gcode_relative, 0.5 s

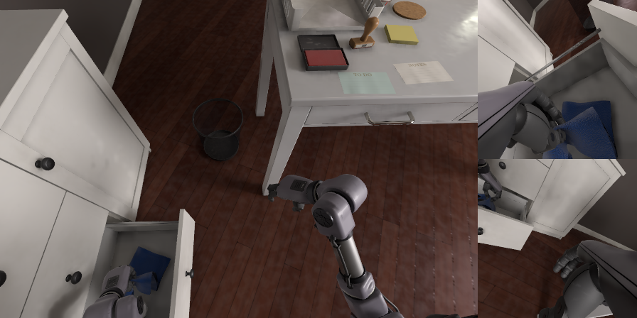R 355 -223 487, 0 0 -100, 76 64 0, 60, tips 15 9 125, 24 84 125, 5 84 125, -11 40 66, -27 37 60. L 329 347 261, -10 9 -99, -99 2 10, 3, tips 13 -38 124, 21 -56 125, 5 -56 125, -12 -43 55, -28 -40 51. Base. Head -20 62. Camera 220 -22 1144, 44 -16 -88, -34 -94 0

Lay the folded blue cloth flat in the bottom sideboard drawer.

T1 G91 G1 X0.0 Y0.0 Z0.0 A0.0 B0.0 C0.0 S60.2
T2 G91 G1 X-12.6 Y20.3 Z-25.5 A2.8 B8.8 C-17.1 S0.0
